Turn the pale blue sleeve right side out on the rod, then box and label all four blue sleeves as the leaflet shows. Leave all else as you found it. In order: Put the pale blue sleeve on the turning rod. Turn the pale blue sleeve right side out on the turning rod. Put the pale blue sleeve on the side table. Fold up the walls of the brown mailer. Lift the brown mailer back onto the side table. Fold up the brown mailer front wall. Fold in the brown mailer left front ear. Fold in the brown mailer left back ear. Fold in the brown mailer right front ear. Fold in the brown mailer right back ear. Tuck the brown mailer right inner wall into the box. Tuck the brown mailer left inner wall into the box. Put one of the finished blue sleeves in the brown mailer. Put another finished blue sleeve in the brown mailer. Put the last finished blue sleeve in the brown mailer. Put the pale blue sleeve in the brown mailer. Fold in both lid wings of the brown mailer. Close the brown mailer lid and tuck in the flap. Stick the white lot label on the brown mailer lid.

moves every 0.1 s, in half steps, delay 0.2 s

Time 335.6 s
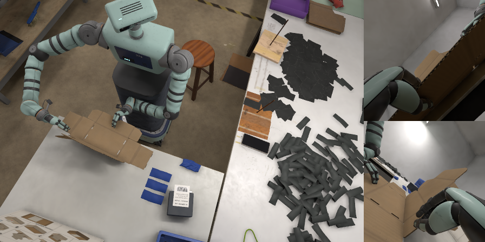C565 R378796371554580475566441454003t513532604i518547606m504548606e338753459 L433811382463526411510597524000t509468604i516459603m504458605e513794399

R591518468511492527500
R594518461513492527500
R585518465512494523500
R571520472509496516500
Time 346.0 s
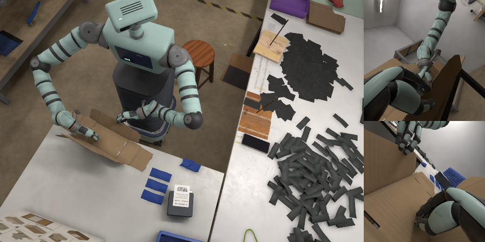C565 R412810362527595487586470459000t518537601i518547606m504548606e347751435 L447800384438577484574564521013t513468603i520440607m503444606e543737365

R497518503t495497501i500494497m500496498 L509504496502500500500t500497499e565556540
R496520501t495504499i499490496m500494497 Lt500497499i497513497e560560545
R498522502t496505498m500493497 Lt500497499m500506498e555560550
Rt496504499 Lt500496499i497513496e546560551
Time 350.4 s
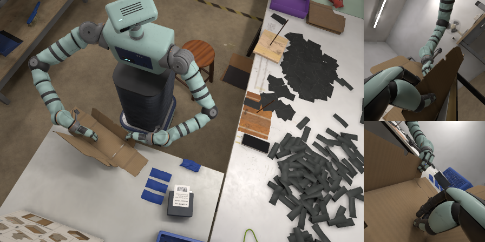C565 R411808361525596486586471458003t514532604i518547605m503548605e346749435 L456803361433574502574567502000t520464603i517452604m504453604e565775395

L496498530500486500500t499486494i500511496m500503499
L497496524500490500500t499487494
L499496516500494500500t499488495
L500498508t499490496i500510496
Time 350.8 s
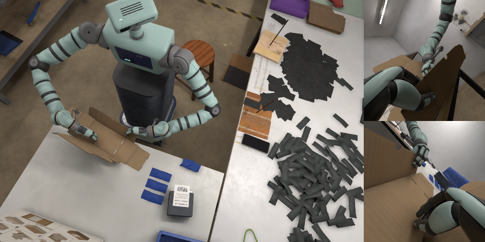C565 R411808361526596486586471458004t513531604i518547605m503548605e346749435 L456803367433574493573567511000t520462602i516452604m504455603e569773397

Lt499494498i500507498m500499501
Lt496500500i501503499m500497502
Lt495502501i501502500m500496502
Rt500499500i500502500m500502500 Li501501499
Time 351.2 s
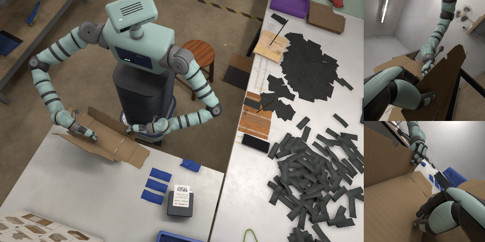C565 R411809361526596486586471458004t513531604i518547605m503548605e346749435 L456803369433574491573568513000t521462602i516452605m504456603e570771396

R505494505503502505500t500493500i500507500m500507500
R512490511506504509500t500498500i500503500m500502500
R516486512508504512500t500495500i500506500m500505500 Lt496499500i500502500
R516484512508506512500
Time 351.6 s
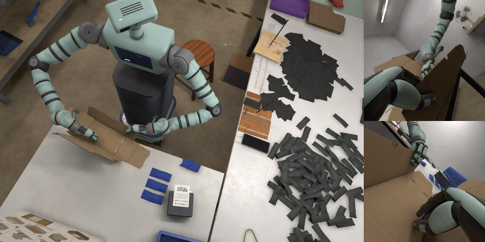C565 R412808362523597488586474457011t513528604i518551605m503551605e346746434 L456803369433574492573567513001t519465604i517451604m504453605e570771396

R516488512508506512500t500493500i500506500m500507500
R516492510508504512500t500496500m500504500
R515496507508504512500t500495500i500505500m500505500
R513500505508504510500t500498500i500502500m500502500
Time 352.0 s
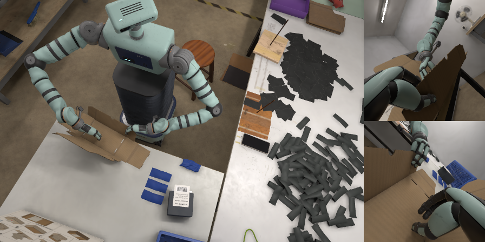C565 R415806364514599493586484452021t513523604i518556605m503557605e347738430 L456803369433574492573568513001t518466604i517451605m504453605e570771396

R513502505506504509500t500494500i500505500m500505500
R514504503506504509500t500498500i500503500m500503500 Lt497499499i500501499
R512506502504504509500t500494500i500505500m500505500 Lt496500499m500499500
R508510502505504507500t500490500i500509500m500509500
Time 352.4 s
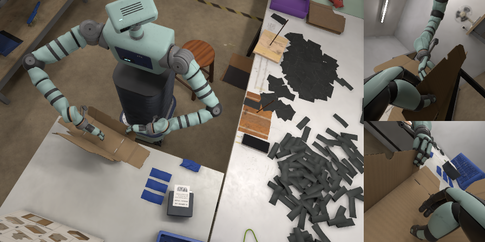C565 R417807365506600498586494449030t513518604i518561605m503561605e349734425 L456803369433574492573567513001t518466604i517451605m504453605e570771396

R506516501503502505500t500485500i500514500m500514500 Lt497498500i500502500
R504520501t500483500i500517500m500517500 Lt499496499i500503500m500501500
R502514502t500483500i500515500m500517500 Lt500494498i500504499
Rt500484499m500515500 Lt499495499
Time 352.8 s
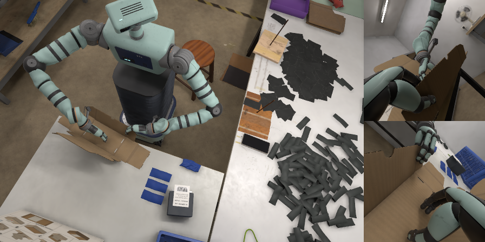C565 R419810365502600500585499447053t513507604i518573606m503573605e352734423 L456803369433574492573567513002t517466604i517451605m504452605e570771396

R495514505t501482496i500505499 Lm500501500
Rt501488496 Lt498497499
Rt501492497 Lt497499499i500502499
Lm500499500
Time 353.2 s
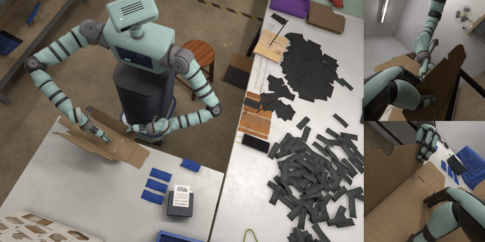C565 R419810365502600500585498447081t513491603i518586605m503587605e351735423 L456803369433574492573567513001t518465604i517451605m504453605e570771396

R500512502t500498499
R500514502t499504502m500504501
R500516502t502506502
Rt503506502 Lt499496499i500503499m500501500
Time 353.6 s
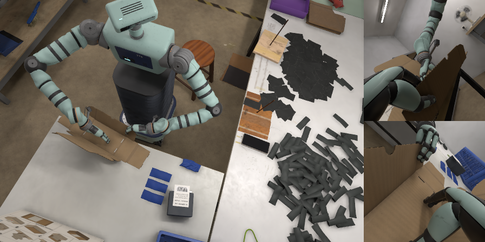C565 R419811365503600499585497447081t513485601i518586605m503587604e351736424 L456803369433574492573567513002t517466604i517451605m504453605e570771396

R502518502t500507502i500502499
Rt499507502
Rt499508502i500503499
Rt499509503m500504502 Lt498497499
Rt499510503
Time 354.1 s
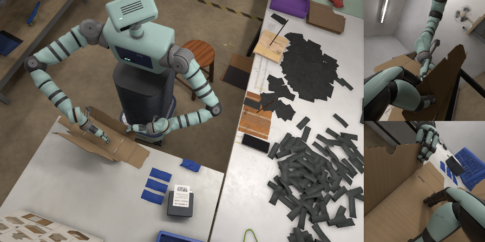C565 R419811365503600498585497447081t513487602i518586605m503587604e351736424 L456803369433574492573567513001t517466604i517451605m504453605e570771396

Lt498498499i501502500m500499500
Rt499511503i499500500
R500520502t500507502i500498501m500501501
R500518502t500508502i500496501m500498500
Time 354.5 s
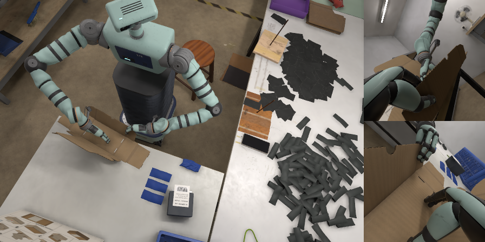C565 R419811365503600498585496447081t513489603i518588605m503588605e351736424 L455803369433574492573567513002t517467604i517451605m504453605e570771396

R500518502t500511503i500493502m500496501
Rt500512503
Rt500512503i500497501
Rt500510503m500497502
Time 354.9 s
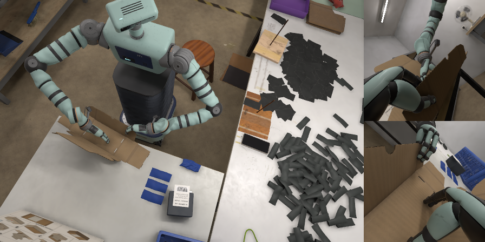C565 R419811365503600499585497447081t513489603i518584606m503588604e351736423 L456803369433574492573568513002t517466604i518451605m504452605e570771396

Ri500499500
L512484501t499499500i500501500
Rt500509502 L530468504500502500500t500501500i500499500
Rt499507502i500501500m500498501 L544468497498510500500m500499500
R499518504 L553480483498522500500t500499500i500501500m500499500
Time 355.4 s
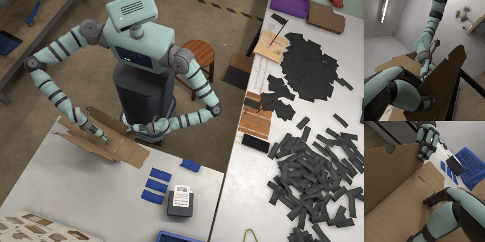C565 R419811365503600499585497447081t513489603i517583606m504588604e351736423 L457801369433574492573567513003t517467604i518450606m504452605e573768397

Rt500509502i500499500m500497501 L556490475498528502500m500501500
L557494473498530502500t495502500m500500501
Ri500499501 L547506490500526502500t496498499i500505498m499500500
R497518503t500508502i501500500m500498502 L532522513500516502500t498492497i500507497m500502499
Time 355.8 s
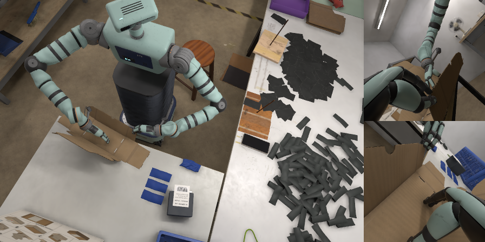C565 R419811365502600499585497447081t513489603i517584606m503588604e351736423 L469797366432574501574568500003t517467604i518450606m504452605e576770403

Rt500507502 L511532527500508500500t499498500i500504500m500503500e498520520
Rt500506502i500501500 L489534530t499499501m500504500
Rt500505502i500502500 L473528523i500503501m500504501
Ri500502499m500499501 L461520512m500502500
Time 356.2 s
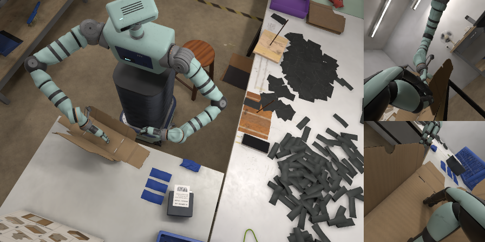C565 R419811365502600499585497447081t513489603i518584606m503588604e351736423 L474802370432573508572568492000t513465604i518455605m503454605e576773407

Rt500507502i500499500m500498501 L462510496t500494498i499505498m500502499
L472502480t501488495i499509496m500504498
Rt500506502i500500501m500498502 L480498467t502484493i499511495m500505498
Rt500505502 L484496462
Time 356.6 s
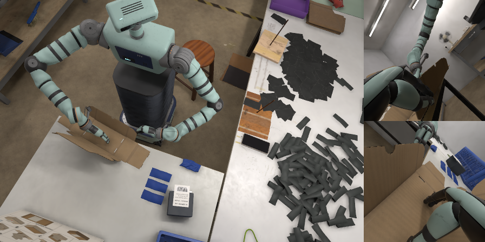C565 R419811365502600499585497447081t513489603i517585605m503588604e351736423 L467806371432573508573568491000t512465604i518457605m503458605e571777404

Ri500501500 L482494459
Rt500507502i500499500 L478494459m501503498
Rt500509503i500498501m500497502 L474494460
L473494464
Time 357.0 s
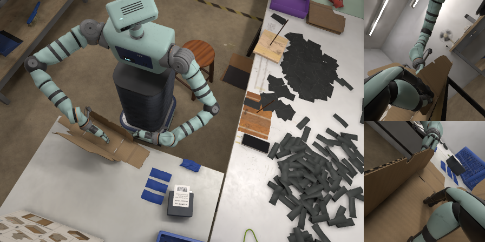C565 R419811365502600499585497447081t513489603i517585606m503588604e351736424 L463806363432573509573568491000t512462603i519458605m503459604e565777397

Rt500508502i500499500 L481494475
Rt500506502 L492496490
Rt500505502i500501500m500498502
Rt500504501
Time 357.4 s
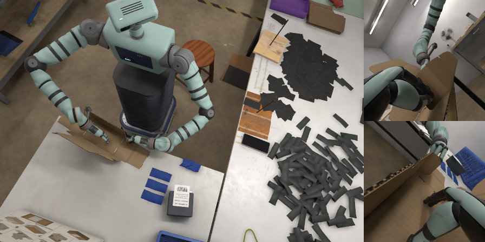C565 R419811365502600499585497447081t513490603i517585606m503588604e351736424 L458805356432573509573568491000t512462603i519458605m504459604e560777393

hold
Rm500498501
L498500500
Rt500504502i500501500 L497502497
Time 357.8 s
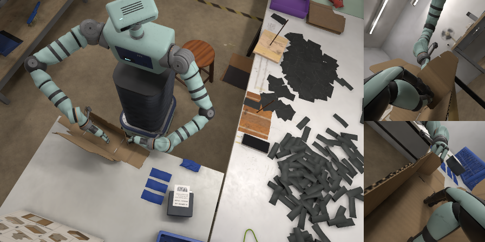C565 R419811365502600499585497447081t513489603i517585605m503588604e351736424 L458805356432573508573568492000t512462603i519458605m504459604e561777393

hold
hold
Rm500499502 L484494497
L468490495
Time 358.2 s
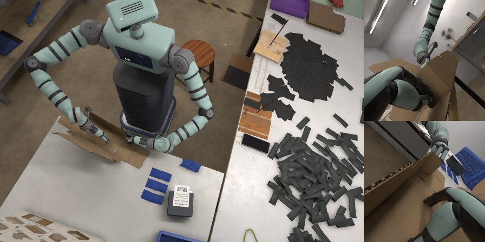C565 R419811365502600499585498447081t513489603i517585606m503588604e351736423 L458805356432573508573568492000t512462603i519458605m504459604e560777393

Rt500504501 L463488502
R499520504 L463488511
L466488517
L468490524
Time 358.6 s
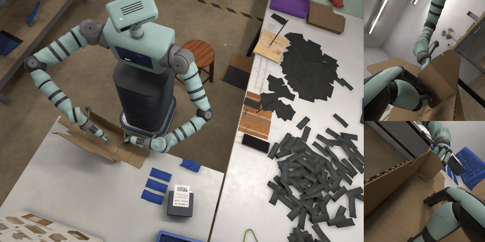C565 R419811365502600499585497447081t513489603i517585606m503588604e351736423 L452804356432573508573568492000t512462603i519458605m504459604e556777390

L473492531
L479496532
L488498520
hold
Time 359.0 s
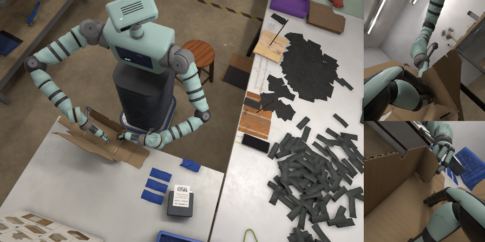C565 R419811365502600499585497447081t513488603i517585606m503588604e351736424 L446802362432573508573568492000t512462603i519459605m504459604e555778389

L500498502
hold
hold
hold
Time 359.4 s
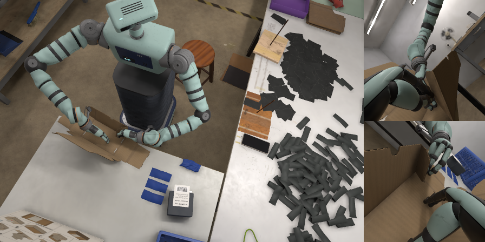C565 R419811365502600499585497447081t513488603i517585606m503588604e351736424 L445802364432573508573568492000t512462603i519459605m504459604e555778390

L500502471
L504504442
L516506432499498496500
L529504431498496489500
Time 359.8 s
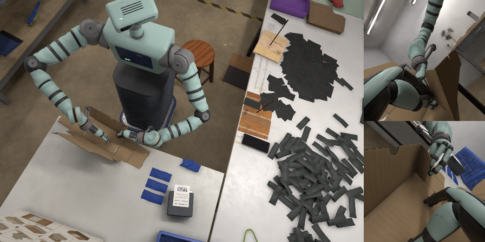C565 R419811365502600499585497447081t513488603i517585606m503588604e351736423 L445802360432573508573568491000t512462603i519459605m504459604e552778388

L542502429499494485500
L546500430499494484500
L530502425499494487500
L511506420498496491500
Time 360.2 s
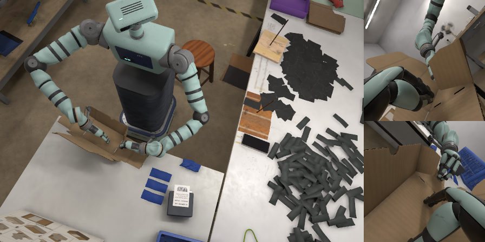C565 R419811365502600499585497447081t513488603i517585606m503588604e351736424 L452803344438578506578562493000t512462603i519459605m504459604e553771383

L493506419
L480506420
L461510441
L444512466
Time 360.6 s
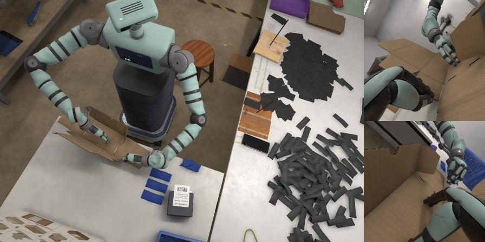C565 R419811365502600499585497447081t513488603i517585606m503588604e351736424 L454805327442581505581558494000t512462603i519459605m504459604e541768375

L441508488
L450504506
L473500521
L498494530
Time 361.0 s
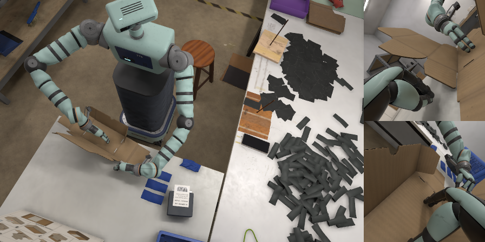C565 R419811365502600499585497447081t513488603i517585606m503588604e351735423 L443807320442581505581558494000t512462603i519459605m504459604e527767372

L517492534e543516517
L527492536
L526492540
L521492545
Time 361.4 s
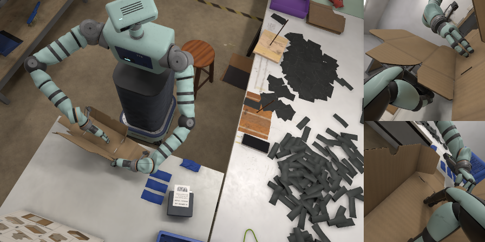C565 R419811365502600499585497447081t513488603i517585606m503588604e351735424 L443806327442582504581558494000t512462603i519459605m504459604e537770375

L513492546
L505492544
L495494544
L483494541
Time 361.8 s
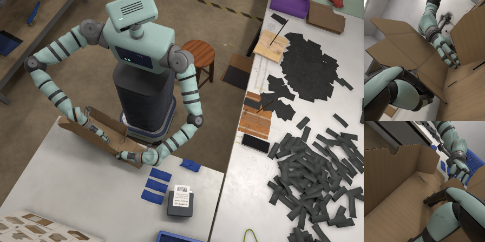C565 R419811365502600499585497447081t513488603i517585606m503588604e351736424 L447805336442582504581558494000t512462603i519459605m504459604e546771379

L470490535
L458486526
L452488516
L455492509
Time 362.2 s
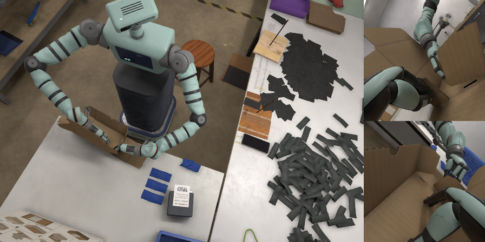C565 R419811365502600499585497447081t513488603i517585606m503588604e351736424 L443803345442582504581558494000t512462603i519459605m504459604e546771379

L473496502
hold
hold
hold
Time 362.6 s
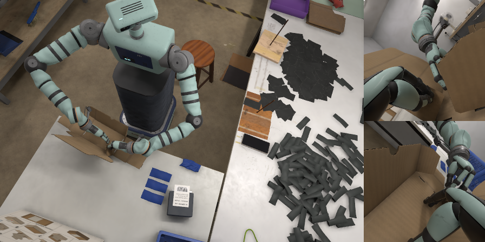C565 R419811365502600499585497447081t513488603i517585606m503588604e351736423 L435802346442581504581558494000t512462603i519459605m504459604e542771377

L508492512497508487500
L514486521493514474500
L507486524494516470500t502492497i498506497m500501499
R497516503t500507502i500497500m500494501 L499488522494518468500t501500500i499500499m500497501
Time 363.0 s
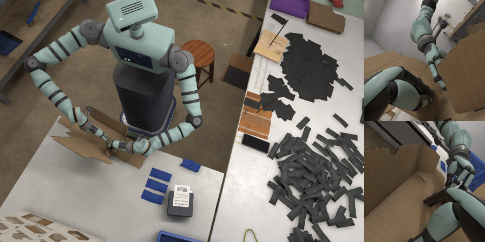C565 R419811365502600499585497447081t513488603i517585606m503588604e351736424 L437801348448585505585553490000t512462603i519459605m504459604e543764374

R497492503t500512504i500494501m500492502 L488488520493518468500t501509501i499492500m500491501
R495468505t500518504i500490501m500490501 L478488518493518468500t501506501i500496500m500494501
R477456513497500495500t500519504i500491501m500492501 L474488519494516470500t500510501i500492501m500490501
R457460528491502486500t500510501i500498499 L475490521493514474500t500504501i500497501m500496501
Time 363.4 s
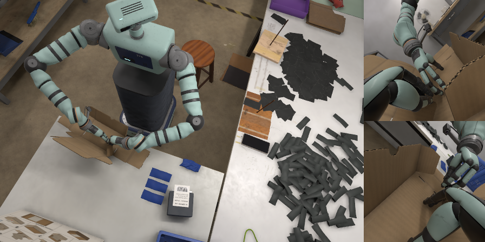C565 R418809365502600500585498447073t513495605i517579607m503583605e350733424 L436799352469595505592531476000t513466604i518454605m504454605e537751366

R443470539486504481500t500492498i501513497m500498500 L475496521494512478500t500508500i500492500m500493500
R434478543484504478500t500494498i501510497m500494500 L474504517495510483500t500502500i500498500m500499500
R432484543485502476500t500500498i501503497m500489500 L474510515497508487500t500507500i500493500m500494500
R436486542485502476500t500506499m500488500 L477514513498504491500t500502500i500498500m500499500
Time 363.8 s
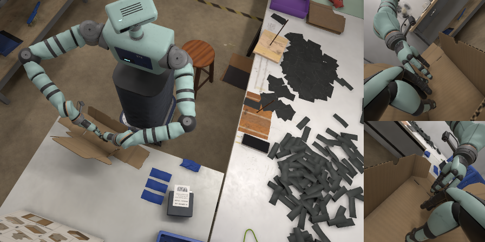C565 R409802371512599492583485446061t513503606i517576608m503577605e340733441 L431799356488599503593513466015t513474604i518447605m504446605e526744363

R441486547485504476500t500508499i500498498m500488500 L477514513497504493500t500507500i500494500m500493500
R447488556483504474500t500510500i500494499m500487500 L478514516497504493500t500502500i500499500m500499500
R455492566481504472500t500510500i500489500m500487500 L478512516497504493500t500507500i500494500m500494500
R460498573481504472500t500504500i500496500m500494500 L479512514499504494500t500502500i499499500m500499500
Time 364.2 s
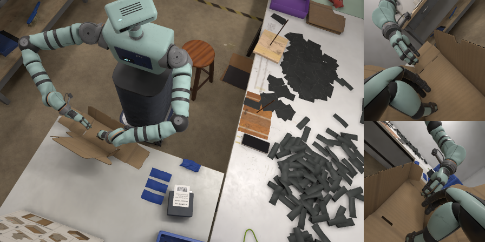C565 R395798380529594480577465447047t513509605i518575605m503563606e334739464 L425802359495600502592505462025t513479604i518442606m504442605e518744362

R461502576481504472500t500503500i500495500m500494500 L484516509499502494500t500506500i499494500m500494500
R465504576481504474500t500504500i500495500m500494500 L491518506t500510500i500490500m500490500
R481510578484504478500m500494500 L497520505498502500500t500515500i500485500m500485500
R504516578489502485500t500505500i500494500m500494500 L503522505t500518500i500483500m500483500
